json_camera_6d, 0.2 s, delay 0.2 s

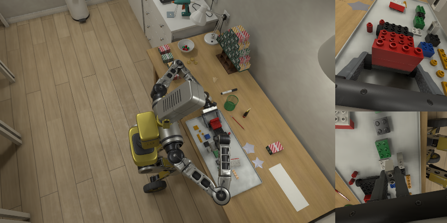R 301 224 1421, -1 34 94, -92 36 -14, 15. L 325 87 1597, 33 94 1, -93 32 -19, 89. Base. Camera 1454, 2 -48 -88
{"right": {"position": [0.301, 0.224, 1.421], "rotation": [0.385, 0.870, -0.309, -0.923, 0.359, -0.140], "gripper": 0.015}, "left": {"position": [0.325, 0.087, 1.597], "rotation": [0.186, -0.056, -0.981, -0.926, 0.324, -0.194], "gripper": 0.089}, "base": [0.000, 0.000, 0.000]}

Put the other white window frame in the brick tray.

{"right": {"position": [0.289, 0.293, 1.448], "rotation": [0.377, 0.871, -0.316, -0.923, 0.326, -0.202], "gripper": 0.000}, "left": {"position": [0.325, 0.086, 1.597], "rotation": [0.188, -0.057, -0.981, -0.926, 0.324, -0.196], "gripper": 0.079}, "base": [0.000, 0.000, 0.000]}
